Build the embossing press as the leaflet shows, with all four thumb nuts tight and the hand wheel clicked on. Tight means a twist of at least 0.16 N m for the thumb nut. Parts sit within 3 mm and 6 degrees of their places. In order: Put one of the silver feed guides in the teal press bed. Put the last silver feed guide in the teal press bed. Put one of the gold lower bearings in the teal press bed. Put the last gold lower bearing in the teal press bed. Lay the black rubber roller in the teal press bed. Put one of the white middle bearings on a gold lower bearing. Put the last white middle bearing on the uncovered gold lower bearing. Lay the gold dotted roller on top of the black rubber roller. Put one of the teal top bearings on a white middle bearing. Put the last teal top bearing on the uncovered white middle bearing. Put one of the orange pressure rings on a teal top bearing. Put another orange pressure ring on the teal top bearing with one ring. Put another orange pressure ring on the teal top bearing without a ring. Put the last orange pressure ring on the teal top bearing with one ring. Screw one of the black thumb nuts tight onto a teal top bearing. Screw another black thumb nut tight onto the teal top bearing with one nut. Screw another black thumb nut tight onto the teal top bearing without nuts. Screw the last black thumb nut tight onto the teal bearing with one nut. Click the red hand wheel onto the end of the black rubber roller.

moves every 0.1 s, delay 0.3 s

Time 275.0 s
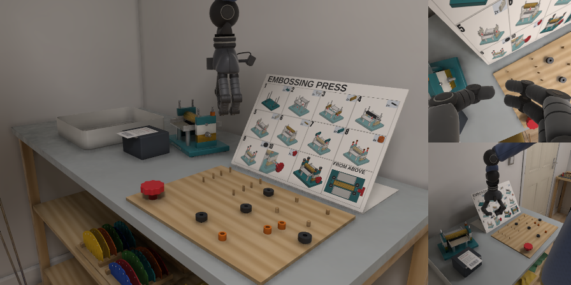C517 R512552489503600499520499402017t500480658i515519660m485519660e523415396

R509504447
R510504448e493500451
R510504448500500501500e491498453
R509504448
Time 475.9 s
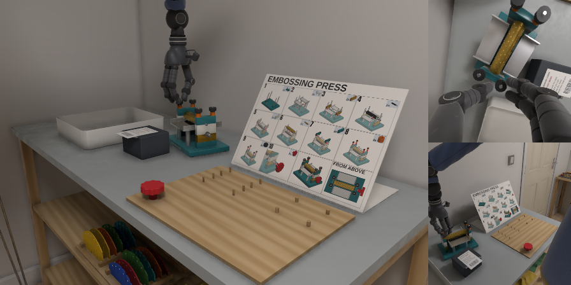C517 R471554569501600500458500409024t500476677i515522678m485523678e491409479

R498498500500448500500e486478515
R498498500500448500500
R498498500500447500500
R498499499500446500500
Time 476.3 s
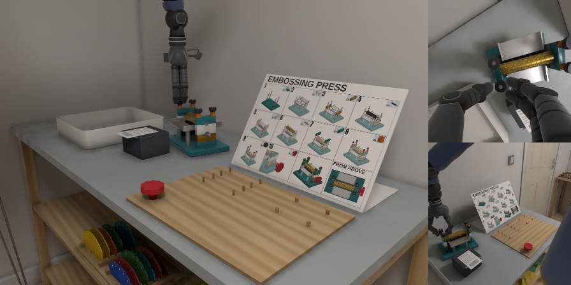C517 R471554569501600500546500411024t500476677i515522678m485523678e486398485

R499498499500445500500
R499498499500451500500e480483516
R498498500500472500500
R499498500500491500500
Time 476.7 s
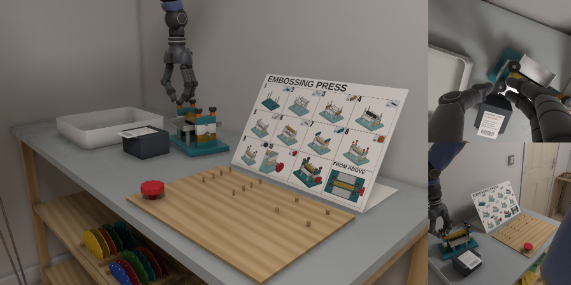C517 R471554569501600501594499465024t500476677i515522678m485523678e478388491

hold
hold
R498502500t500505500i500496501m500494500e503510499
R498505500500501500500e506515497
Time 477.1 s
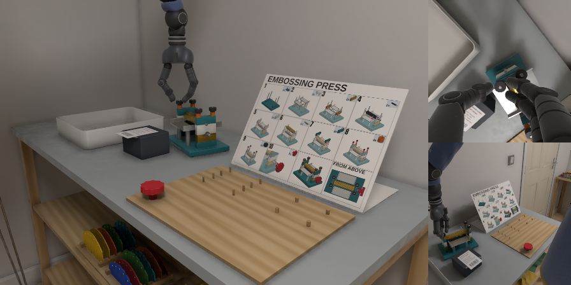C517 R471553568501600501600499490024t500476677i515522678m485523678e475384493

R498504500500506500500t500505500i500495500m500494500e511519494
R499501500500514500500t500499500i500494500m500494500e518525488
R499500501500530500500t500499500i500494500m500499500e528542478
R499501501500545500500t500501500i500499500m500498499e526545477
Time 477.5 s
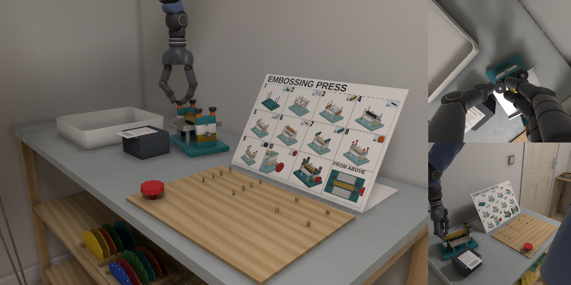C517 R470555568500600501599500486016t500479677i515518678m485518679e478388491

R499500500500552500500t500514495i500493496m500489495
R498499501500554499500t500525489i500486493m500480492
R498499501500554499500t500532483i500479490m500474488
R498498501500553500500t500531484i500481491
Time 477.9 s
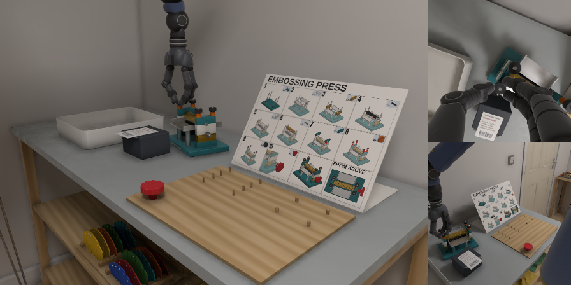C517 R471555569500600501573500432015t500479677i515515678m485518679e489403482

R498498500500552500500t500529485m500473488
R498498500500550500500
R498498500500546500500i500482492e502522495
R498498500500543500500e499512498
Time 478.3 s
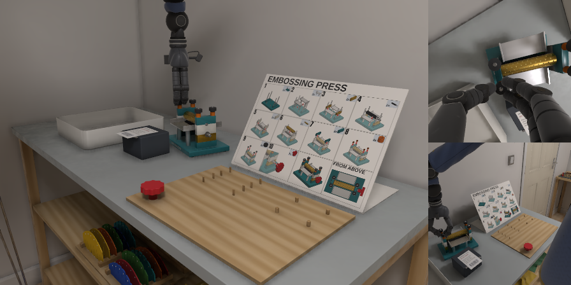C517 R471555569501600500500500400011t500481676i515513677m485518678e493415477

R497498500500543500500
R497498500500546499500
R498498501500549500500e501521495
R497498501501550500500
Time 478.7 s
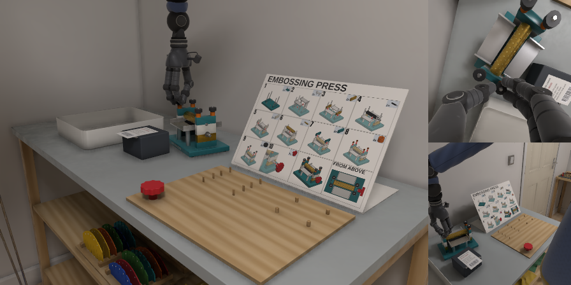C517 R472555568501600500435500424011t500481676i515512677m485517678e494422474

R497498501501550499500
R497498501500550500500
R498498501500549500500e498518497
R498498502500548500500
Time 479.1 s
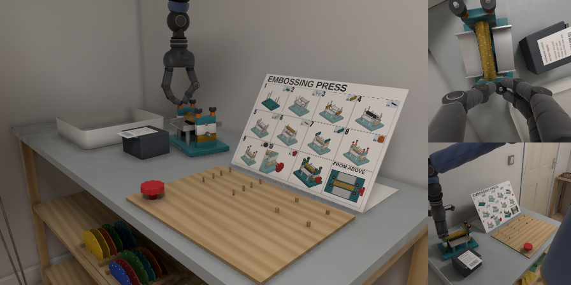C517 R472556568501600500401501490011t500481676i515512677m485517678e496431470

R498498502500548500500
R498498502500548500500
R498498502500548499500
R498498502500541499500e498507500
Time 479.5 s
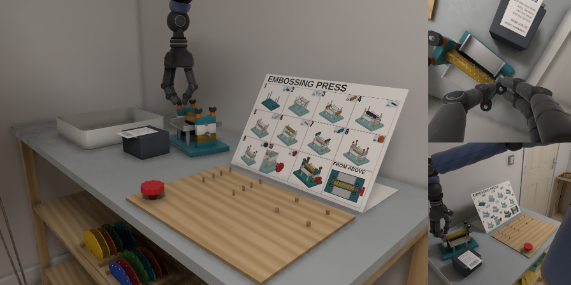C517 R471555567500600500421500561011t500481676i515512677m485517678e496439467

R499498502500528500500e500494503
R499498502500519500500e500488505
R499498502500517499500e500486505
R499498502501516499500e500486505
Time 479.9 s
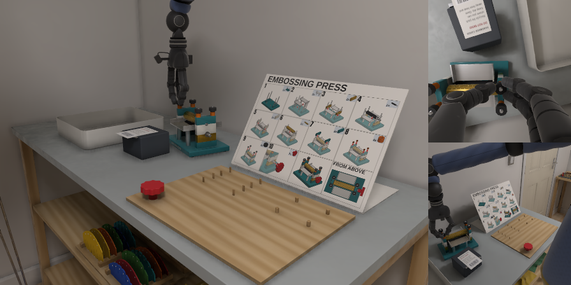C517 R471556567500600500469500595011t500481676i515512677m485517678e495442467

R500498502501516500500e500486505
R500498502500516500500i500484493m500473487e499486506
R500498502500516500500e499492505
R500498501500517500500
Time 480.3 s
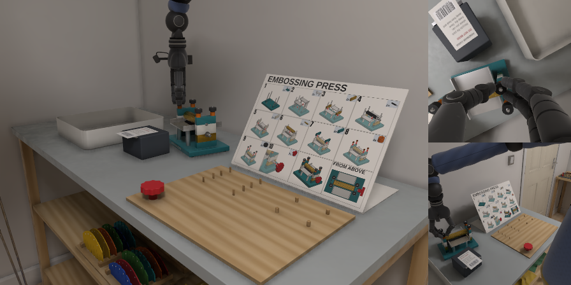C517 R471556568500600501494499600011t500481676i515512677m485517678e496436468

R500498501500517500500
R500498501500514500500
R501498501500509499500i500488494m500471486
R501498500500507499500
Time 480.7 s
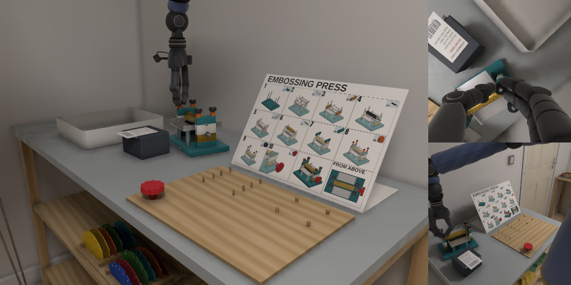C517 R470556568500600500520500598010t500482676i515510676m485518679e496435469

R501498500500506500500e499499501
R501498500500505500500
R501498500500505499500i500490496m500470486e499496502
R501498500500506499500e500494503
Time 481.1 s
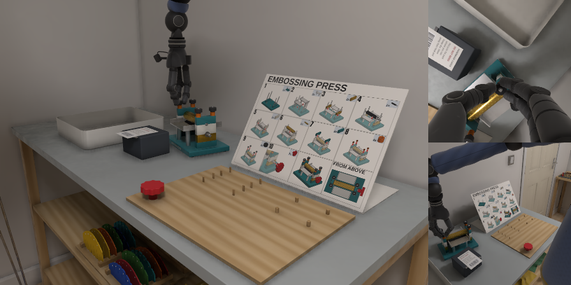C517 R470555568500600500532500595009t500482675i515509676m485519679e496436468

R501498500500506500500
R502498500500506500500e499496502
R502498500500506500500
R502498500500506499500
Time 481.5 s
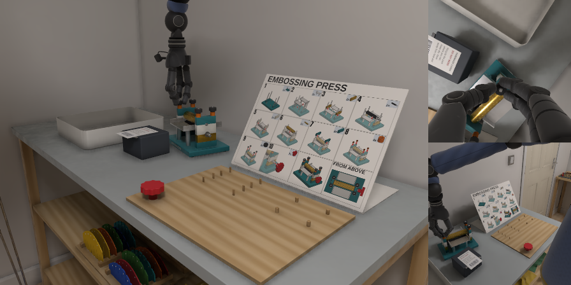C517 R470555568500600500539500592009t500483675i515508676m485519679e496435469

R502499500500506499500i500492496m500469485
R502499500500506500500
R502498500500508500500
R502499500500509499500
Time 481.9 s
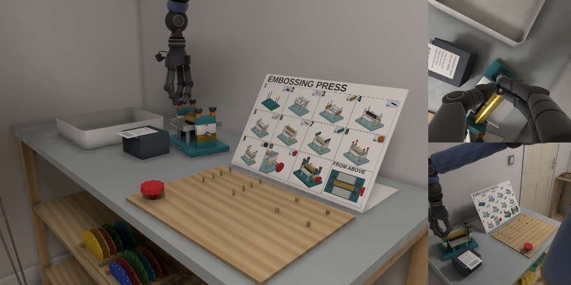C517 R470555568500600500548500588008t500483675i515507675m485519679e496434469

R502499500500509499500i500494498m500468485
R501501500500509499500t500526487i500498500m500469485
R501503500500509499500t500517491i500490494m500476490e499503500
R501503499501513499500
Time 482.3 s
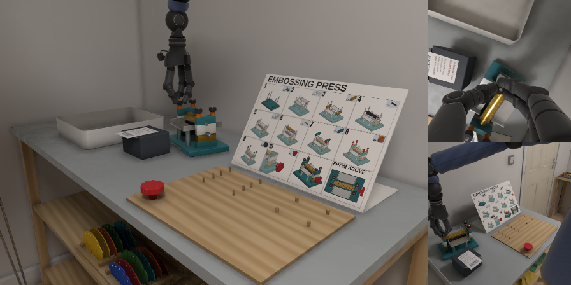C517 R470554568499600501557500582000t500491671i515504674m485516678e496435469

R499499500500499500500
hold
hold
hold
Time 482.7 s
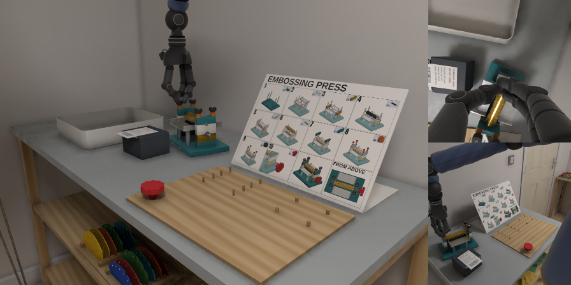C517 R470554568499600500563501578000t500491672i515503674m485515678e496436469

hold
R500498499500504499500
R500498499500509498500
hold
R501498499501502499500
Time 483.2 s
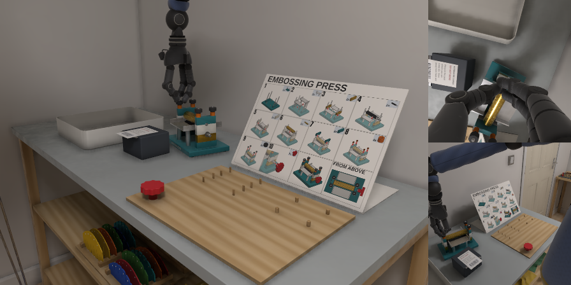C517 R470554568500600500565500576000t500491672i515503674m485515678e496436469

R501498499501501500500
hold
R499499500
hold
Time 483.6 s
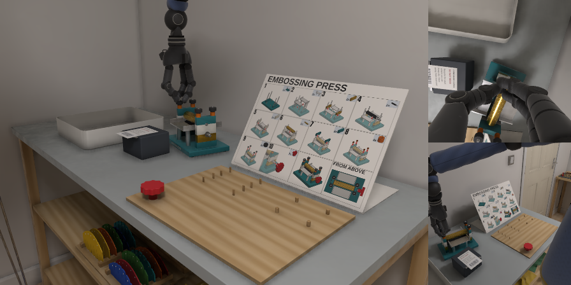C517 R470554568501600500569499572000t500491672i515503674m485515678e496436468

hold
hold
R499499500500500500500
hold
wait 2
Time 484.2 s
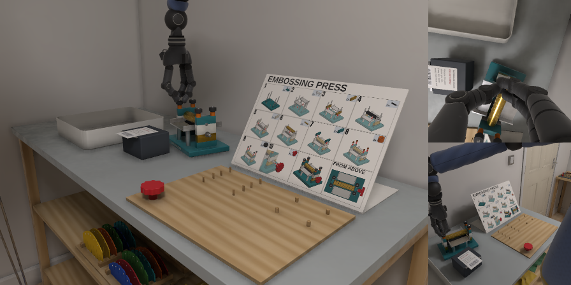C517 R470554568501600500569499572000t500491672i515503674m485515678e496436469

Rt500519490
Rt500515493i500494496m500480491
Rt500502499i500506501m500492496
Rt500488504i500518504m500505500
Rt500483504i500522504m500509500
Rt500481505i500524505m500510501
R498500500t500485504m500507501
Rt500496501i500504501m500502500
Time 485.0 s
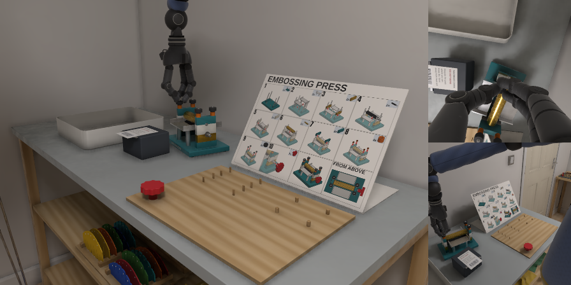C517 R470554568500600500569500572003t500487673i515509674m485517677e496436469

Rt500501500i500499500
R498491495502498502500t500503499
R500482486505494507500i500498500
R502480471507491510500e530492452
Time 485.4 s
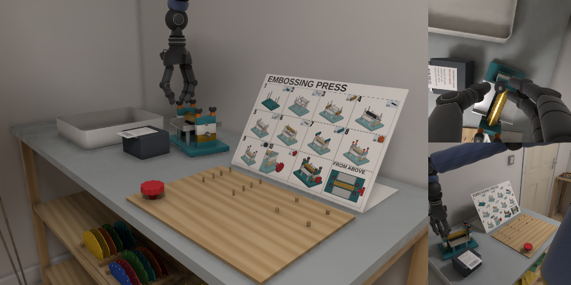C517 R470554568500600500569499572033t500471677i515527678m485525678e496436468

R501486457507491511500t500501500e532494440
R499493448506491511500e529503434
R498500446506492510500e524510433
R497504446505493509500e519512433
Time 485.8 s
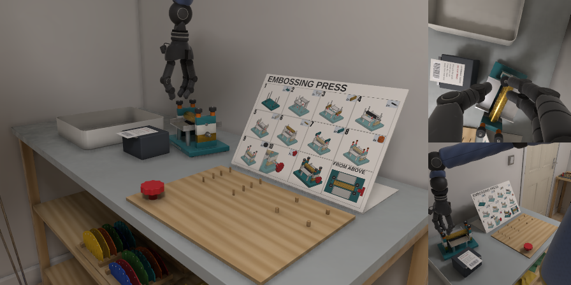C517 R471548559490599507562500578029t500473677i515525678m485525678e508433449

R497506446505493510500e515512434
R498507446506492510500e511512433
R498507445506491510500e507511433
R498507445506492511500e504509436
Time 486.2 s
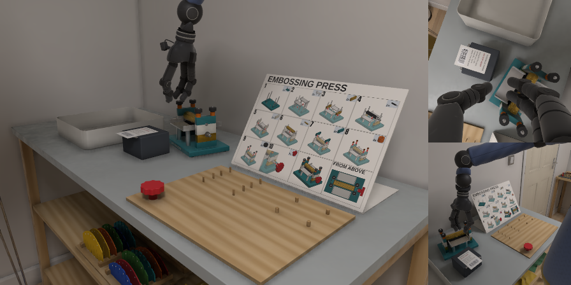C517 R470549533474595515551501586028t500474677i515525678m485525678e517437420

R497507445505492511500
R498507445506491510500
R498507446506492510500
R498508445506492510500e494502448
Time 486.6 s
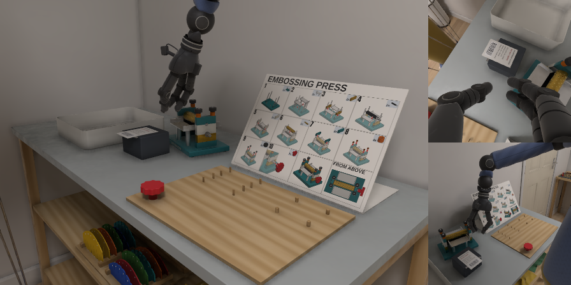C517 R469552508458589518540500592028t500474677i515525678m485525678e519441391

R498507447506492510500e494499454
R498507446505492510500
R498507447505492510500
R498508447505493509500
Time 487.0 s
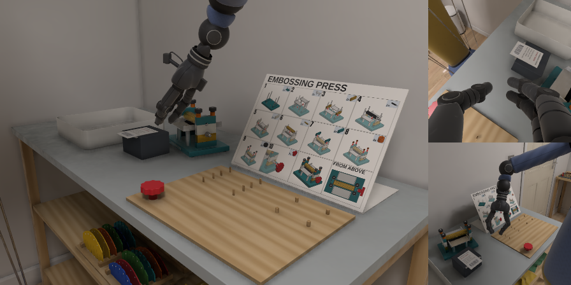C517 R468555487445581520530496595028t500474677i515525678m485525678e517442367

R497510447505493508500
R498513449505492508500e493499478
R498519452506491510500e496503490
R498524465506491510500e499510505
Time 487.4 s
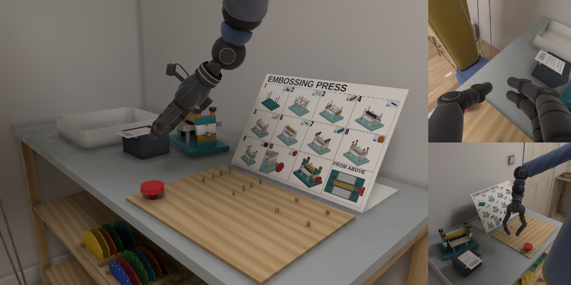C517 R468559463433571520520491598028t500474677i515525678m485525678e513442350

R499527481504493509500e502516519
R499521493502495506500
hold
R498500500
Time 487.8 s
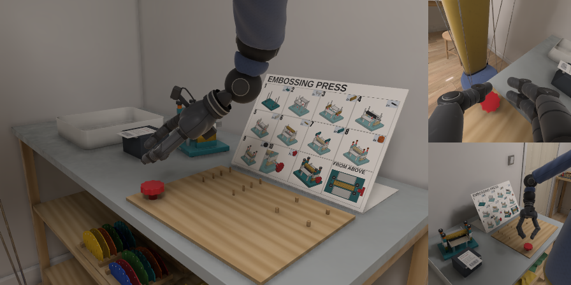C517 R467568445421559517509484598028t500474677i515525678m485525678e512445350

R498498499500500499500
Rt500499500i500501500m500501500
R499501501t500491500i500509500m500509500
R499504502499500499500t500482500i500518500m500517500
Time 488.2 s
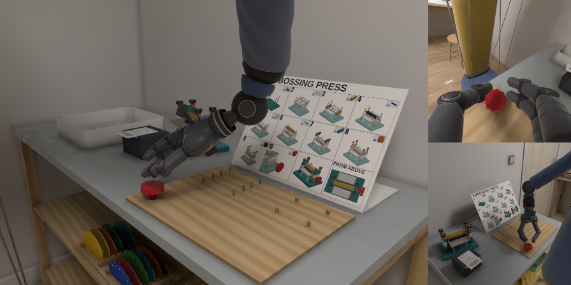C517 R467572444418556515507483598028t500474677i515525678m485525678e512447352

R498508502t500483500i500517500m500517500
R498512501t500490500m500511500
R498515500
R498517500
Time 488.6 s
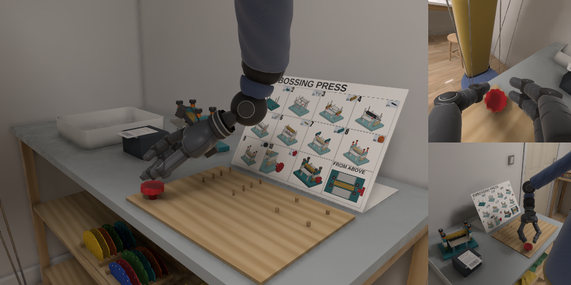C517 R467574444419556515506484598052t500462677i515536678m485536678e512448353

R498515500
R499511500
R499506500
hold
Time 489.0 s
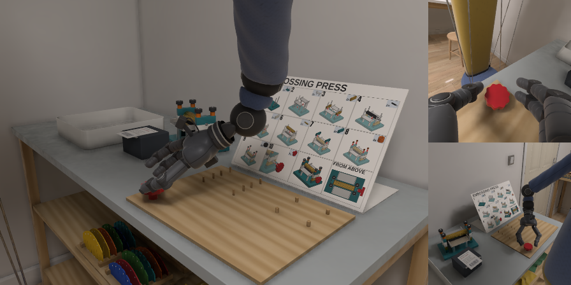C517 R467581444418556515506484598065t500456677i515543678m485543678e511453356

hold
hold
hold
hold
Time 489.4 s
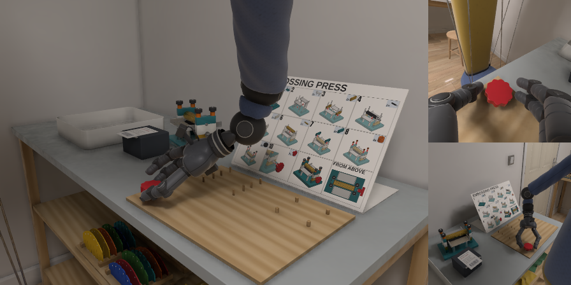C517 R467584444419556515506484598065t500456677i515543678m485543678e511454357

R499497500
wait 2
Rt500501500i500499500m500499500
Rt500509500i500491500m500491500
Rt500512500i500488500m500488500
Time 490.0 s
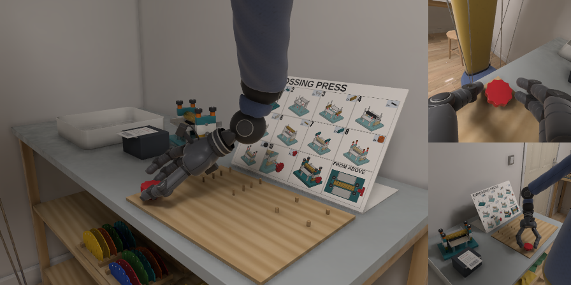C517 R467583444419556515506484598064t500456677i515543678m485543678e511453357

Rt500513500i500488500m500488500
Rt500504500i500497500m500499500
Rt500512496i500494498m500490497
Rt500523491i500487495m500480494
Rt500530488i500481493m500473492
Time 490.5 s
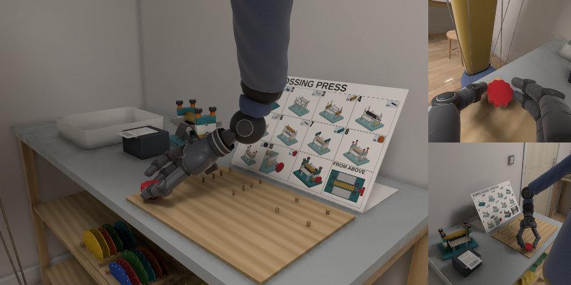C517 R467583444419556515506484598048t500464678i515532678m485538679e511453357

Rt500527490i500486495
Rt500527491i500490498m500467491
Rm500465490
hold
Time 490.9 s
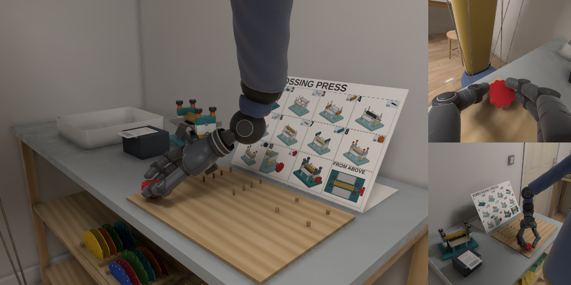C517 R467583444419556515506484598035t500470675i515515672m485540678e511453357

Rt500524491
hold
R499493501
R499483501
R499479501503497498500
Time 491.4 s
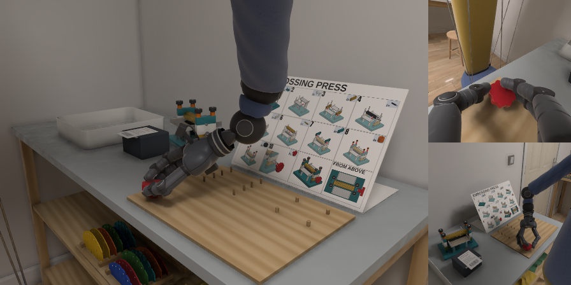C517 R467583444419556515506484598032t500471675i515510672m485541679e511453357

R499481501506492494500e505483500
R500484504508489492500e506483505
R501485507510488492500e506485506
R502486508510487492500
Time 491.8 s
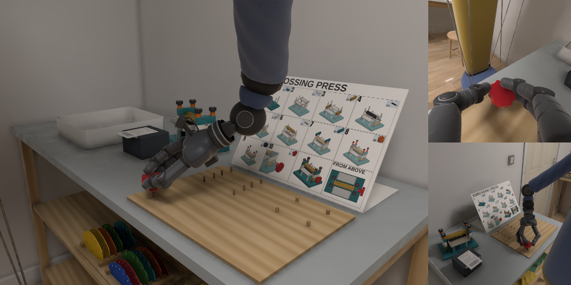C517 R467576444420559513500479598032t500471675i515510672m485541679e512448354

R504486510510487491500
R505487513510487491500
R505489515510487491500
R506490518510488491500
